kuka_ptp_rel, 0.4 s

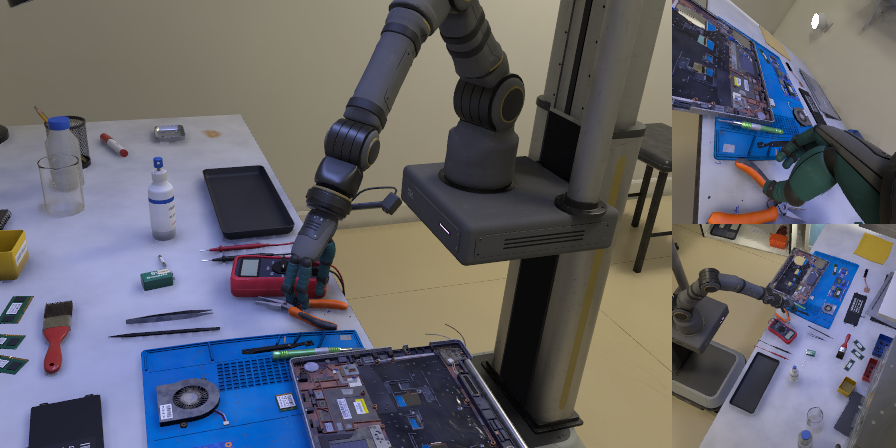R joints -22 31 13 106 -17 8 9, 470 297 48, 0 0 -100, 78 62 0, 27, tips 13 20 104, 18 59 105, 3 59 106. Torso joints 455. Camera 685 1062 552, -28 -85 -44, -96 29 4

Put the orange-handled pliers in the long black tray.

PTP_REL {A1 -4.09, A2 3.58, A3 -4.64, A4 -0.04, A5 0.06, A6 -4.08, A7 1.88}
GRIP(26.8)
